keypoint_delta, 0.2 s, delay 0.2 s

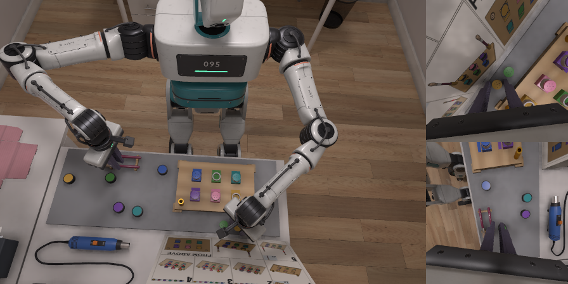R -273 857 329, 0 100 0, -32 0 -95, 13. L 130 963 146, 0 100 0, -67 0 74, 37. Base. Camera 989, 4 90 43, 100 -5 0

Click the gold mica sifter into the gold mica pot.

R500500500500500500500500500 L500500500503499496497499503 B500500500
